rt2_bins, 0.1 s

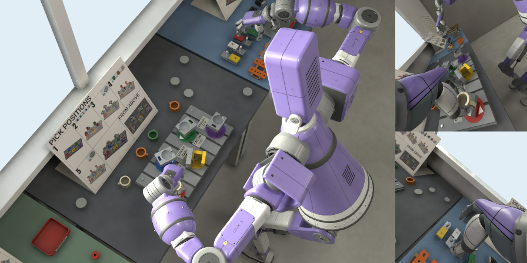R 439 -391 183, 0 0 -100, 98 18 0, 63, tips 15 8 125, 23 86 125, 6 86 126, -10 40 66. L 363 276 112, 0 0 -100, -22 98 0, 31, tips 15 -23 124, 24 -69 125, 5 -69 125, -10 -43 56. Base. Camera 32 742 1623, 22 -40 -89, -85 -52 2

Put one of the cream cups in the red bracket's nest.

0 128 128 128 128 128 128 88 128 128 128 128 128 128 128 128 128 128 128 128 128 128 128 128 128 128 211 127 141 133 129 122 130 128 122 131 128 128 128 128 128 128
